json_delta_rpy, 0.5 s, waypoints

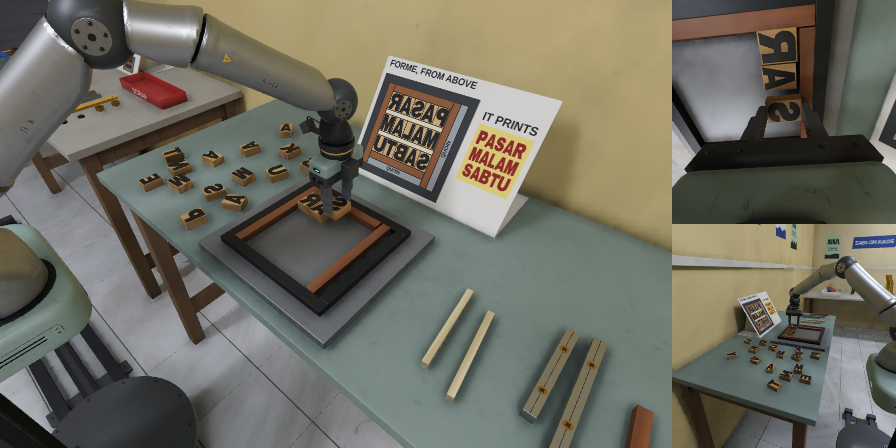R 600 -286 79, 1 0 -100, 100 0 1, 49. Base. Camera 113 -730 587, 55 51 -66, 67 -74 -1

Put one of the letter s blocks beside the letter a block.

{"arm": {"position": {"x": -1.3, "y": 6.7, "z": -27.9}, "rotation": {"roll": -0.2, "pitch": 0.5, "yaw": 0.0}, "grip": 0.34}, "base": {"forward": 0.0, "left": -0.2, "turn_left": 0.0}}
